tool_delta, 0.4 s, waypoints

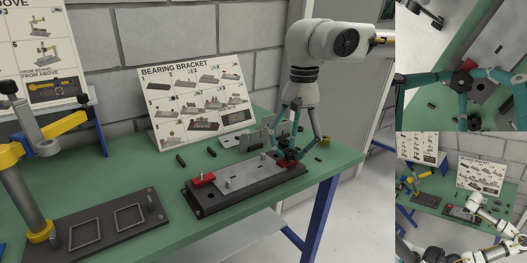R 235 341 504, 0 100 0, -53 0 85, 32, tips 0 -22 198, 20 10 198, -19 14 198. Base. Camera 1225, -3 46 89, 100 6 0

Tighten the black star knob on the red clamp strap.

R499500499500500502504t500498500i502501500m499501500 B500500500
